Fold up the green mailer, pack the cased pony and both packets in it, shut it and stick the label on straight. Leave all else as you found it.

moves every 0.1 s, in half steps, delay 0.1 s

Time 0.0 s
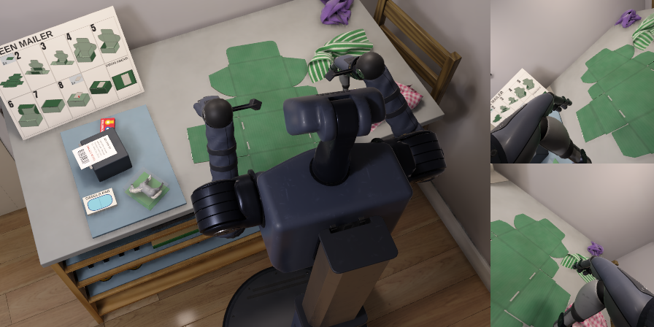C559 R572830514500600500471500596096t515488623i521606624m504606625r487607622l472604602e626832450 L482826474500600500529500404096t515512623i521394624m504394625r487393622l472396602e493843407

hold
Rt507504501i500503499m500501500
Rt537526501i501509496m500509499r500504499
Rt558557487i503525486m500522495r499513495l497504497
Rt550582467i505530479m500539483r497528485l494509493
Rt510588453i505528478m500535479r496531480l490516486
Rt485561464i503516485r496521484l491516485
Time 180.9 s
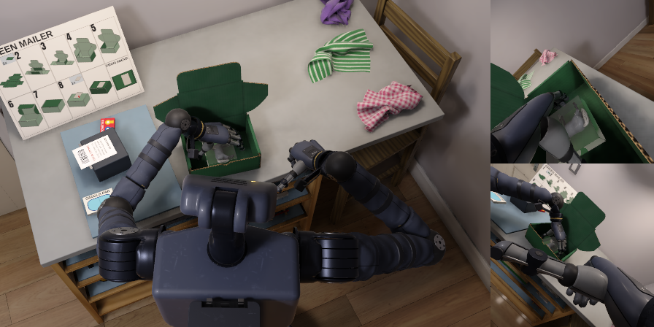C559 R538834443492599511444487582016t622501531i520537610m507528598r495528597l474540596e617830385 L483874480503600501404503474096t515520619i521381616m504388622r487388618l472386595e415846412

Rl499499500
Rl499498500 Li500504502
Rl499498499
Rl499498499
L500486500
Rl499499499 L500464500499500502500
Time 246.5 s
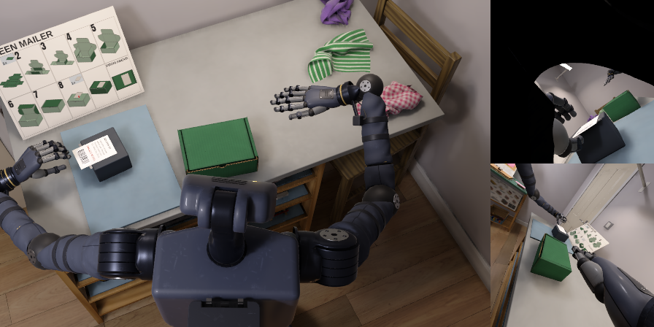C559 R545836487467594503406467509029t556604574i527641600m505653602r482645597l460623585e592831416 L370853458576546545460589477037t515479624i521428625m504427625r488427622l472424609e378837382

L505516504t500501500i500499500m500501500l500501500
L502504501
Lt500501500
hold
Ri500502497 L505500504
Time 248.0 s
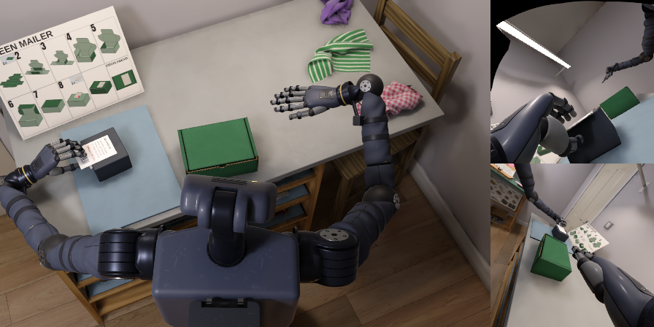C559 R545836487467594503406467509028t556604574i527641600m505653602r482645597l460623585e592831416 L379858463576547545459588476035t515478624i521428625m504428625r488427622l472425609e382842383

Lt500495500i500505500m500505500r500506500l500505500
Lt500495500i500505500m500505500r500506500l500505500
Lt500496500i500505500m499505500r500506500l500505500
Lt500496500i500505500m499505500r500506500l500505500
Lt500496500i500505500m500505500r500506499l500505500
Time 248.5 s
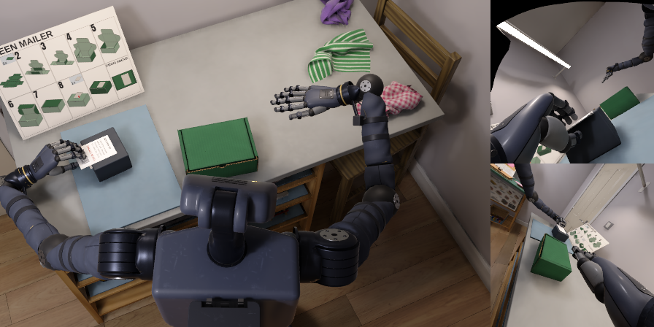C559 R545836487467594503406467509028t556604574i527641600m505653602r482645597l460623585e592831416 L379858463576547545460588476019t515471624i521437625m504437625r488438622l472434609e382842383

Lt500495500i500505500m500505500r500506500l500505500
Lt500495500i500505500m500505500r500506500l500506500
Lt500495500i500505500m500505500r500505500l501506500
Lt500495500i500506500m500501500r500505500l501506500
Lt500495500i499500500r500501499l500505500
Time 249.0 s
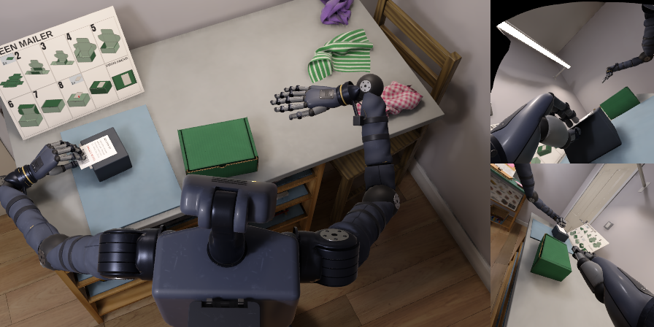C559 R545836487467594503406467509028t556604574i527641600m505653602r482645597l460623585e592831416 L379857463576547545460588477006t515464625i521443626m504443626r487445622l472443609e382842383

Lt500495500
Lt500498499i500504499m500502499r500502499l500504500
Lt500494497i500508498m500504498r500501499
Lt501489495i500511497m500505498r500502499
Lt501486494i499510496r501502499
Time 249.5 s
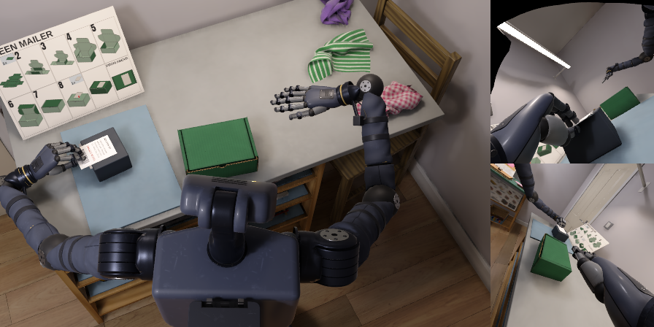C559 R545836487467594503406467509028t556604574i527641600m505653602r482645597l460623585e592831416 L379857463576547545460588477001t515460624i521444626m504444625r487446621l472449609e382842383

Lt501488496
Li499510496
Lm501504498
hold
L500498500
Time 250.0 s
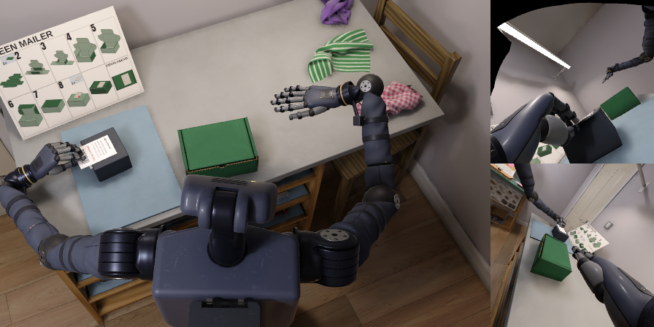C559 R545836487467594503406467509028t556604574i527641600m505653602r482645597l460623585e592831416 L379857463576546545460589477000t516458623i521445626m504444625r488446621l472449609e382842383

L502482501
L503468503
L503458503
L503454503e491496482
L503448500
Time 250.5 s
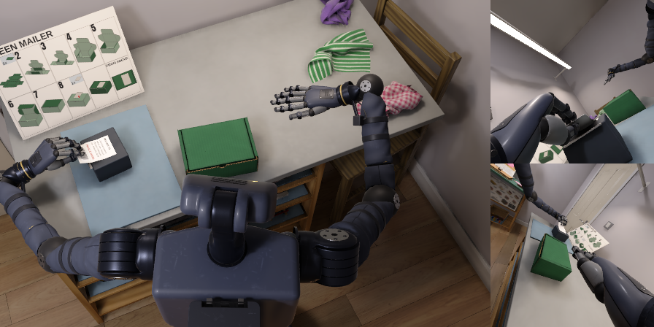C559 R545836487467594503406467509028t556604574i527641600m505653602r482645597l460623585e592831416 L380850463576547545459588476000t515457623i521446625m504445625r488448621l472449609e382843381

L504442501
L503436503
L503436503
L503444503
L502460501
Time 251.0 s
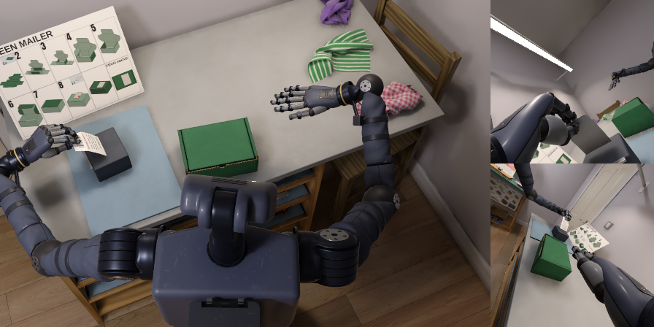C559 R545836487467594503406467509028t556604574i527641600m505653602r482645597l460623585e592831416 L381834464576547545459588476000t515457623i521446625m504445625r488448621l472449609e379841378

L502480501
hold
hold
hold
Le492492491
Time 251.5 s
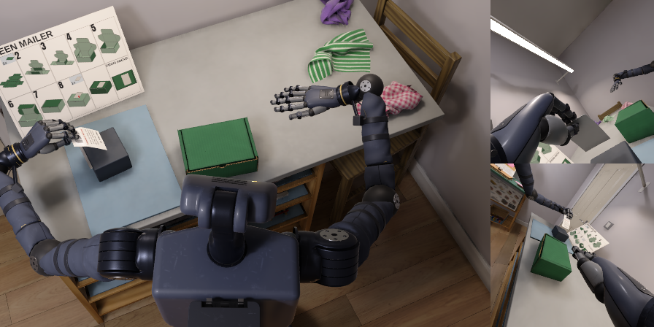C559 R545836487467594503406467509028t556604574i527641600m505653602r482645597l460623585e592831416 L381831464576547545459588476000t515457623i521446625m504445625r488448621l472449609e379840378

Le477478478
Le467468471
Le464460471
Le466458475
Lt502492497i499509497e468456479
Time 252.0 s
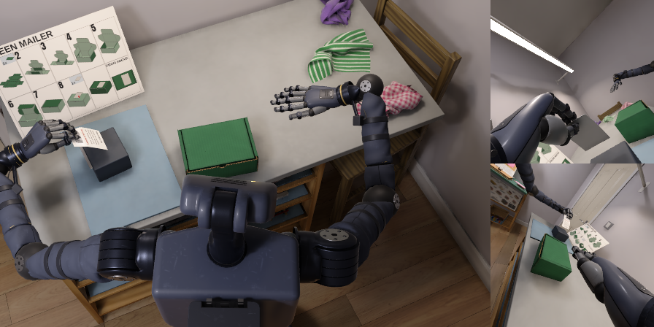C559 R545836487467594503406467509028t556604574i527641600m505653602r482645597l460623585e592831416 L381831464576547545459588476000t515457623i521446625m504445625r488448621l472449609e372834373

L503500500e473458483
L520498504499496502500e487482479
L545496508497492503500e509518474
L574494511497488503500e527548470
L594492515496484505500e540562471
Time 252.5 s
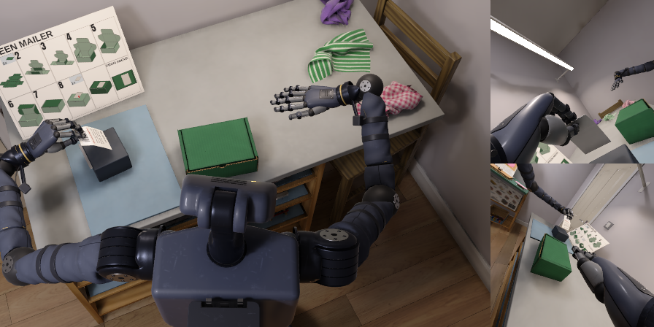C559 R545836487467594503406467509028t556604574i527641600m505653602r482645597l460623585e592831416 L388830466574549547459587474000t516457623i521447626m504445625r488448621l472449609e368828368

L605492517495482506500e541560472
L610490518495480506500
L611494519495480506500
L613498520495480506500
L616498520495480506500e488484498
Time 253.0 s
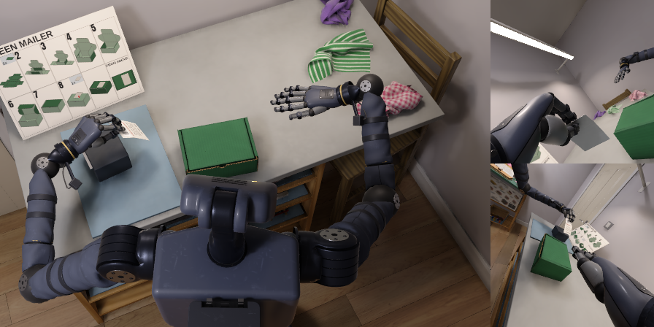C559 R545836487467594503406467509028t556604574i527641600m505653602r482645597l460623585e592831416 L416829471562555556459583462000t516457623i521447626m504445625r488448621l472449609e376840361

L614496519495480506500e469460513
L586496511497484503500
L550496505500488500500
L530500504500490500500e479466513
L526500503500492500500e475458518
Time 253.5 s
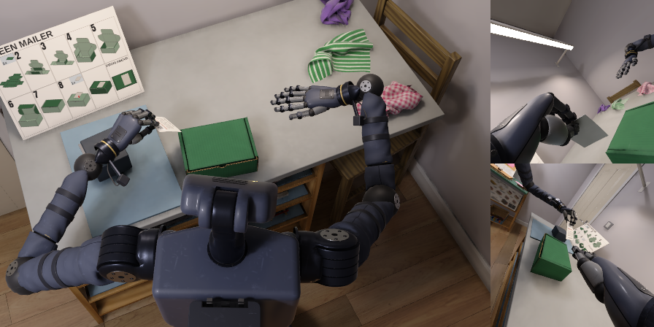C559 R545836487467594503406467509028t556604574i527641600m505653602r482645597l460623585e592831416 L438828474551559562463581454000t516457623i521447626m504445625r488448621l472449609e370832363

L537494502503496500500
L537492502502496501500e462408546
L524498502500492500500
L516502503499488502500
R499506502500498500500 L530502501500486500500
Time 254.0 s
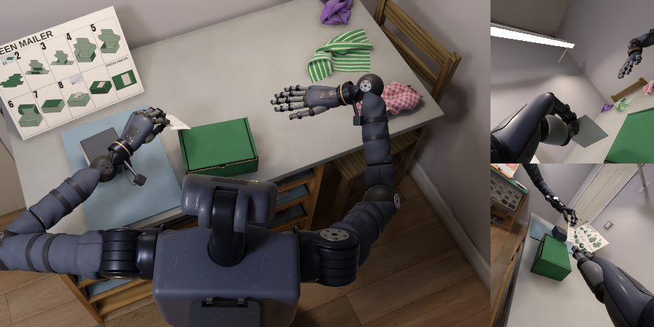C559 R545836487467594503406467509029t556604574i527641600m505653602r482645597l460623585e592831416 L445828475547558566466581452000t516457623i521447626m504445625r488448621l472449609e362814372

R496520505500494500500 L551500503503476500500
R494534511500492500500 L573504503502466501500
R491544514500490500500 L577506501503462503500
R491548514500488500500 L571508499504462501500
R490550512500488500500 L565506499507462501500
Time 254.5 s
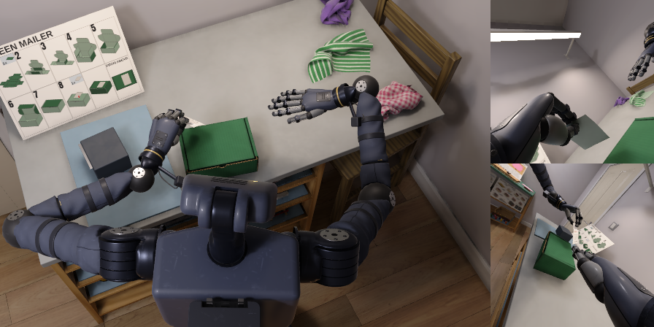C559 R544842489467594501406467504029t556604574i527641600m505653602r482645597l460623585e590831418 L459828476530557576478582448000t516457623i521447626m504445625r488448621l472449609e367817388

R490548512500488500500 L564504498507462501500
R493542512500490500500 L562504497508462499500e617598550
R494532511500492500500 L562504497507460498500
L560504500507460498500
L560506500508462499500
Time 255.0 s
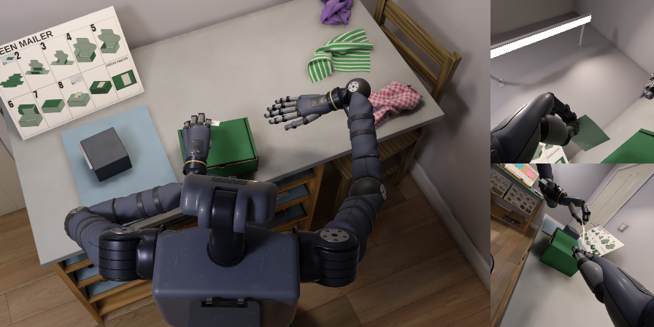C559 R542855492467594498406467494029t556604574i527641600m505653602r482645597l460623585e584830422 L476829476499552586499586448000t516457623i521447626m504445625r488448621l472449609e395842403

L558514499508464499500
L549522497506470499500
Ri500501499 L529532496503482500500i499509496m500503499
R498500499 L510536498
L500522500
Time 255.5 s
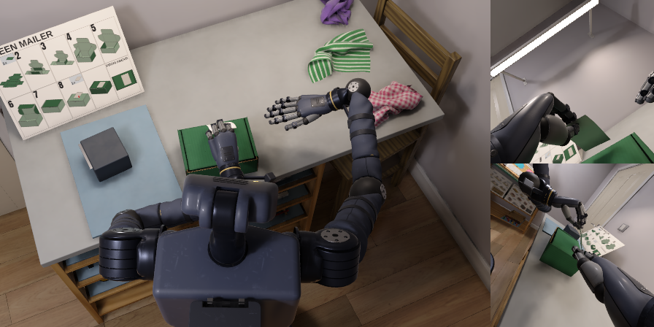C559 R542855492467594498406467494029t556604574i527642600m505653602r482645597l460623585e584830422 L487835475477547585512588454000t516458623i521447625m504445625r488448621l472449609e423853406

Ri500501498
L500500500
hold
Ri500501499 L502500501501498498500
Ri500501499 L503500505502496494500
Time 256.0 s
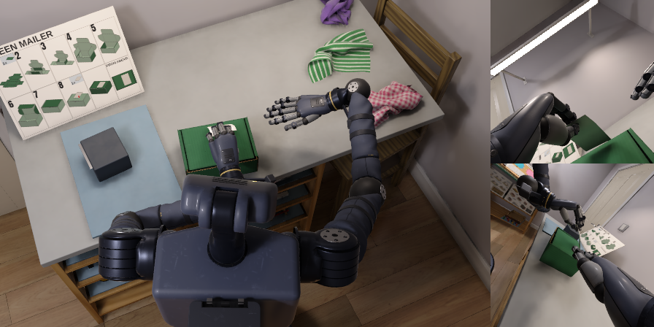C559 R542855492467594498406467494028t556604574i527640601m505653602r482645597l460623585e584830422 L487836475478547585512588454000t516458623i521447625m504445625r488448621l472449609e423854405

R500500500 L504504508502494491500
Ri500502497 L502508504501496493500e510500503
Ri500501498 L503514497e503500500
L503518490
Ri500503496 L504522483
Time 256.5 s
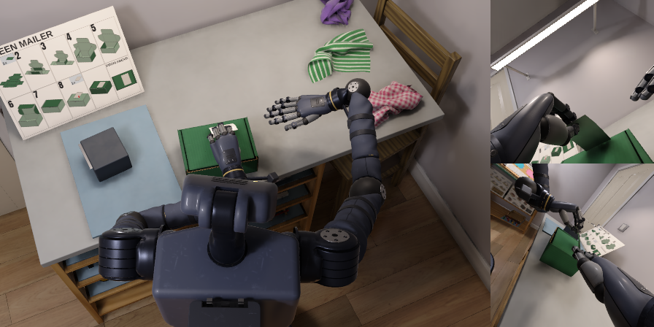C559 R542855492467594498406467494028t556604574i526640601m505653602r482645597l460623585e584830422 L488839476477547585518588456000t516458623i521447625m504445625r488448621l472449609e426854405

L505526478
L504528480
L504530483
L503530487500498500500
L503528487
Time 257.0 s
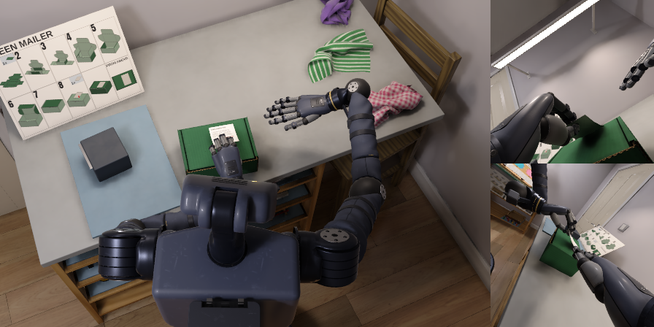C559 R542855492467594498406467494028t556604574i526641600m505653602r482645597l460623585e584830422 L489846471477547585518588456000t516458623i521447625m504445625r488448621l472449609e426857401

L503526490
L502524491
L501522496
L500512497e496498502
hold
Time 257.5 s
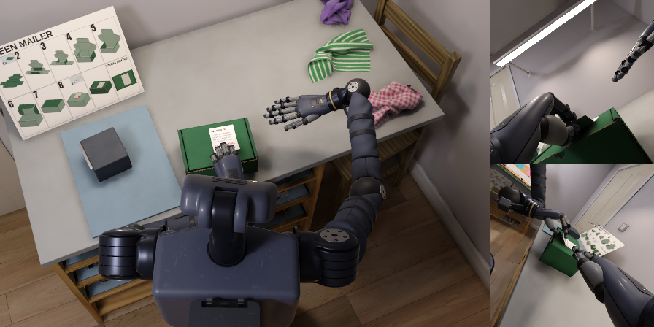C559 R542855492467594498406467494028t556604574i526641600m505653602r482645597l460623585e584830422 L490852469477547585518588456000t516458623i521447625m504445625r488447621l472449609e426858398

hold
R479502501500494497500
R455504502501490496500
R432504501502486494500
R420506499501482493500
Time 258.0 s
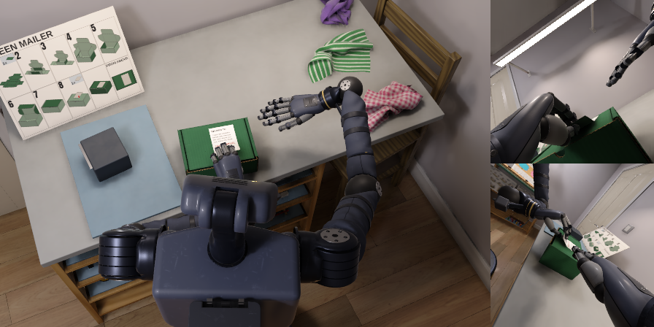C559 R536855492469595497406469489028t556604574i526641600m505653602r482645597l460623585e581830423 L490852469477547585518588456000t516458623i521447625m504445625r488447621l472449609e426858399

R417508497501482493500
R421512495502486494500
R428520490503492497500
R436524486
R450526488
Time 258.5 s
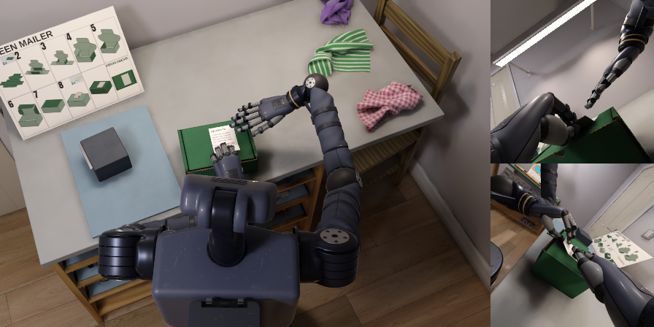C559 R515859491475597494406474477028t556604574i526641600m505653602r482645597l460623585e569829428 L490852469477547585518588456000t516458623i521447625m504445625r488447621l472449609e426858399

R465526492
R481524495
R493526496
R498528499
R498526499
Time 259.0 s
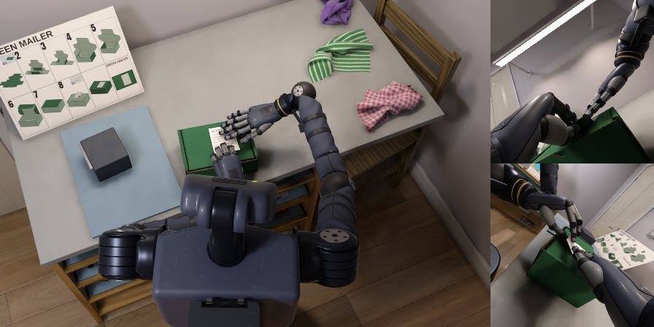C559 R508866489474596494406474477029t556604574i526642599m505653602r482645597l460623585e565833427 L490852469477547585518588456000t516458623i521448625m504445625r488447621l472449609e426858399

R498518499498500499500m499500500
Ri500497503
R498510499i501499500m500498502
Ri501496503
Ri501499499m500497503r500499502 Lt501493498i500506498m500501500
Ri501499499m500497504 L500496500t500498499i500502499
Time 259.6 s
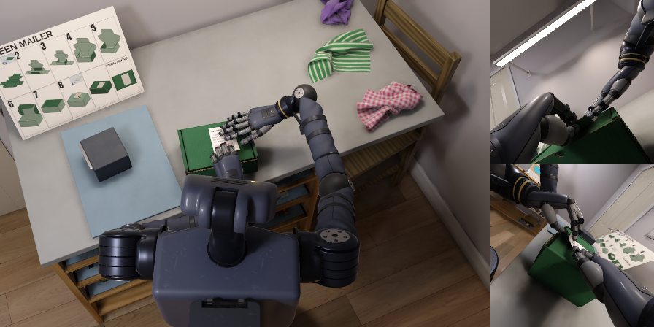C559 R508868489472596493407471478031t556604574i526644596m504655600r482646596l460623585e564833426 L490853469477547585518588456000t516458623i521448625m504446625r488447621l472449609e426858399

Ri501496502m500496504 L500494500t500501500i500499500m500499500r500499500l500499500
R500508497496500492500i502499499m500496505 L501492498t500502500i500498500m500498500r500497500l500497500
R500508497492498491500 L503490497t500503500i500496500m500496500r500496500l500496500
R503510497489498491500i502500497 L505490488t500503500i500495500m500495500r500495500l500495500
R501510496488500490500i501499501m499495506 L504490480t500506500i500493500m500495500r500493500l500491500
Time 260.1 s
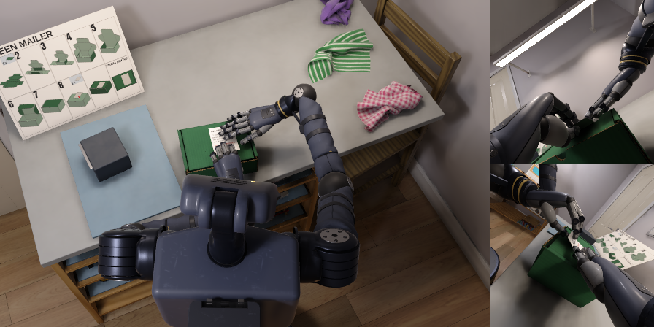C559 R508868489473596490407471478031t556604574i527645594m505655600r482646596l460623585e563833427 L490851468477547585518588456002t515462624i521446625m504443625r488444621l472446609e426858399

R503510497488500490500i500498502r499498502 L504488473t500506499i500494500m500496500l500493500
R503508497488500490500i500501500r498497503 L505482468t500506499l500493500
Ri499501501m496494507r498496504 L498476467l500496500
R503508500r498497502 L484470469499502502500t500502500e484506482
R503492500503502490500i499498504m496494506r498495504 L458468479500504503500e459506471
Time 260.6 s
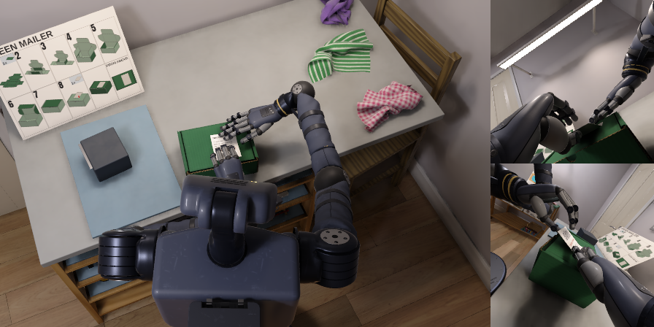C559 R508868487474595482407471480031t556604574i528645594m507655600r483647595l460623585e561830429 L491848463477547585518588456017t515471624i521438625m504438625r488437621l472437609e427859397

R503472497509502489500i499498503m497495505r497497502l501500501 L432468488499504504500
R506462489513502490500m498495504r498498501e539508488 L413468493499504504500t500499501
R508462478515500494500m500500499r499502496e554508482 L405466492501504506500t500498501
R511472458514500496500m502504497r501503496 L402470497
R513488449510500498500m502504497 L399474503500500503500t500498500
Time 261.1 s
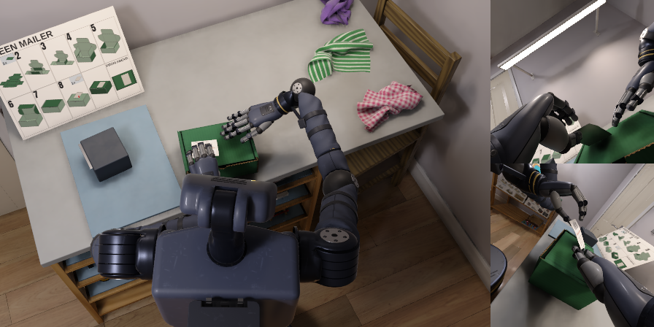C559 R510861485479597490405478478027t556604574i527644597m502648606r481641602l461623585e568832427 L472838458479547586513588455018t515471625i521438625m504438625r488437621l472435609e408856391

R512508460504500498500m501502498 L397480509499498502500t500498500
R507520479501500498500 L397486512500496500500e408440474
R502526491 L406488511500494500500e418438474
R500530497m500501499 L420488506e433442474
R500530500 L439490502500496500500e449452477
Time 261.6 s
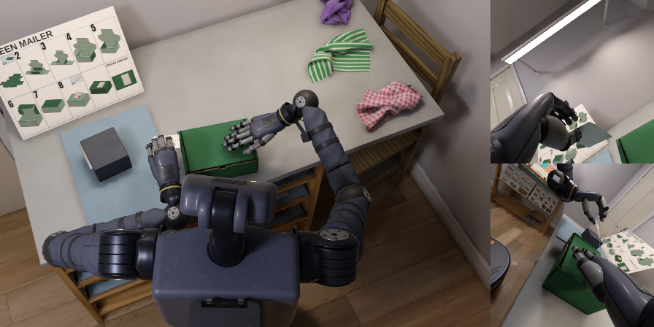C559 R512863477481598495405481477029t556604574i527644597m504653603r482641602l461623586e576838420 L445833460477547585513588455016t515469625i521438625m504438625r488437621l472435609e382841385

R500528500 L455492502t499500499
R501522498r500502497 L475496502
Rr500501498
R500512500499498494500i501500500
Rm501497503
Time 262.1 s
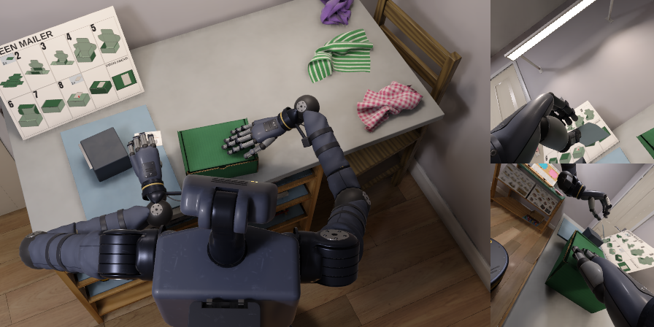C559 R512867477478598496405478478031t556604574i526644596m504656599r482645597l461623586e575839418 L435831461476547585513588455015t515468624i521438625m504438625r488437621l472435609e374833381

R498510499m501496504r500500499
Rm501495505r500499500
Rm501496505r500500498
Rr500499499 Lt500500501
Rr500500497 L499500502
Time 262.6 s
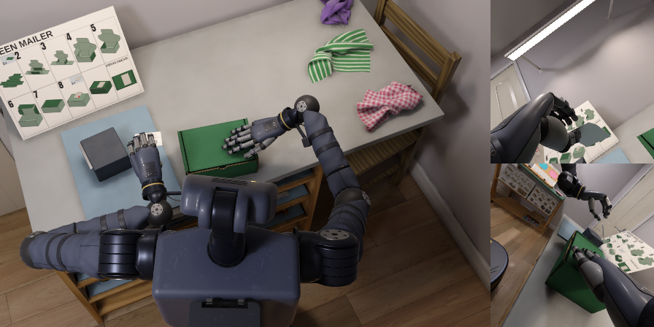C559 R512867477478597496405478477031t556604574i527644596m504655599r482646597l461623586e575839418 L435831461475547585513588455015t515468624i521438625m504438625r488437621l472435609e374833381

Rm501495506 Lt501500501
Rm501494507r500502495 L499500502
Ri500499500r500500497
Rm501493508r500498503
Ri500498501m501492509r500497505
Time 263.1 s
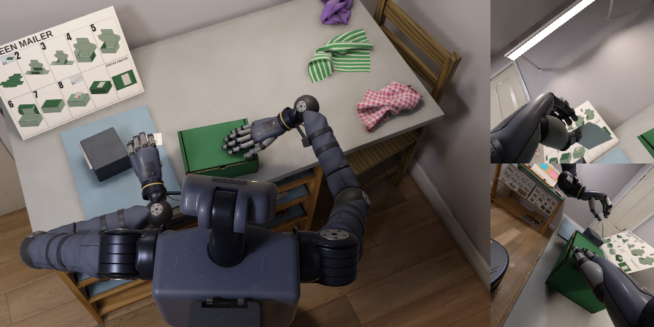C559 R512867477478597495405478477032t556604574i527645596m504656599r482647592l461623586e575839418 L435831461475547585513588455016t515469625i521438625m504438625r488437621l472435609e374833381

Lt500501499
R501504498i500499502m501491510r500499503 Lt500498499i500503500m500504500r500504500l500506500
R504484498501498496500i500501500m501491510
R512462502498498499500i500499502m501491510r500500501 Lt499500500i500503500m500504500r499504500l500506500
R532450511499502502500i500499501r500500501 Lt500501500i500504500m500504500r500504500l500506500
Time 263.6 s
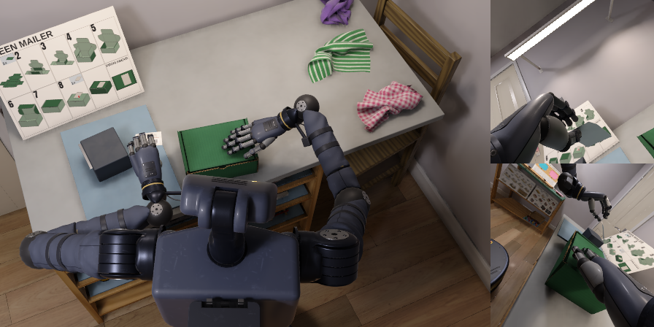C559 R512866477478598495405478477029t556604574i527644596m504653603r482645597l461623586e575839419 L435831461475547585513588455012t515468624i521440625m504441625r488440621l472440610e374833381

R555452522499506504500i500499501m500502498 L504498501m500504500r500504500l500506500
R578466531499510504500m500506494 L523498506i500504500m500504500r500504500
R593480538498512506500m499506493r500501499 L544500510501498498500i500504500m500504500r500504500
R594486541499512507500r500501498 L564500516i500504500m500504500r500504500
R583488537501510506500 L580500522500498497500i500504500
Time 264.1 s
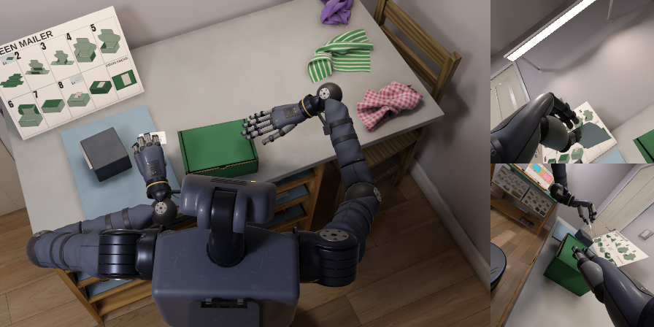C559 R525856482475597495405474482028t556604574i527643597m505651605r482645598l461623586e582833420 L438831462475547585514588455008t515468624i521445625m504446625r488445621l472447610e378837384

R564490529500508503500 L589498524501498496500t500496500i500500499m500499500r500504500l500502500
R543492520499506502500r500501498 L593498525t500492498i499501499m500500499e596546556
R521496509 L593498525501500496500t501488497i499503498m500501499e596534553
L593502525501500496500t501490497e595526545
L586502521t501492497i500505498m500503499r500501500l501501500
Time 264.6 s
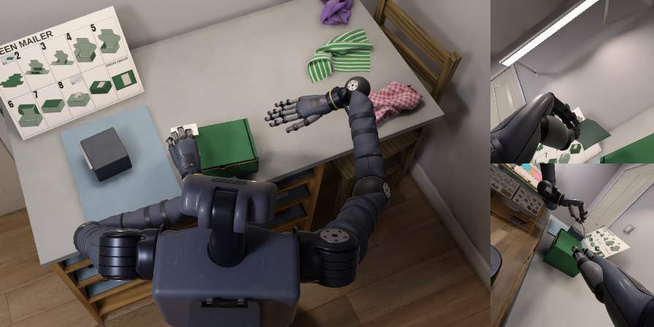C559 R543853490470595497405470490029t556604574i527643597m504653602r482643600l461623586e586829422 L463831468475547585517588456000t515462623i521449624m504448624r488451621l472449610e403851397

Rr500503497 L577502517501500498500l501502500
L567506513t500493498r500501500
Rr500503497 L555508512
R500500500r500502497 L545508508r500501500
L535508505i499505499m500503499
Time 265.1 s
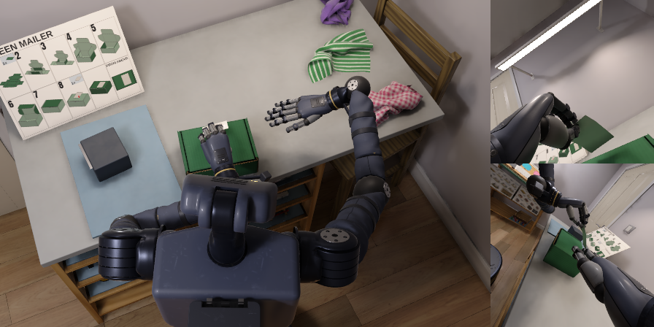C559 R543853490471596497405471490029t556604574i527643597m504653602r482646597l461623586e586828422 L483832473475547585519588457000t516461623i521449624m504449625r488452621l473451610e424855403

L519504502e516498508
Rr500501498 Lt500492498i500506498
Rr500501498 Li500506498m500503499
Rr500502497 Lt501491497
Rr500502497 L500500500i499506498m501504499
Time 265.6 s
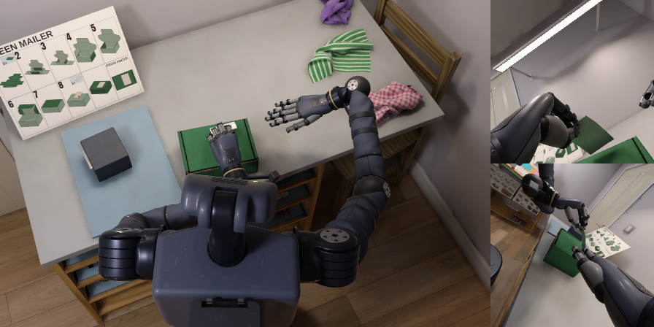C559 R543853490471596497405471490029t556604574i527643597m504653602r483643600l461623586e586828422 L488833474475547585519588457000t515461623i521449625m504449625r488453621l473451610e428855405

Lt501491497i499507498
L500504500499502502500m501505498
L500510500498504509500
L500514500497504513500t500489496i500507497
L500514500497506513500
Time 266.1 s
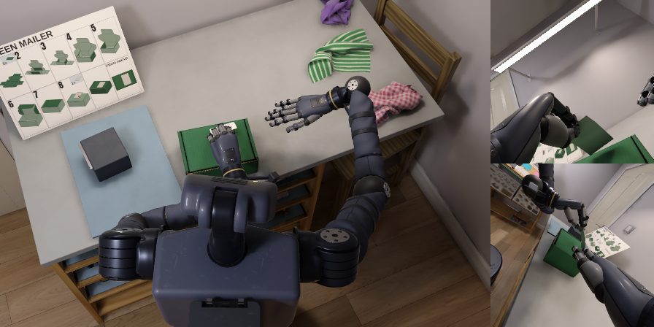C559 R543853490471596497405471490029t556604574i527643597m504653602r483642601l461623586e586828422 L488834474476547585516588456000t516461624i520450625m505451625r488453621l473451610e427855405

L500510500497506510500
hold
hold
hold
hold
hold
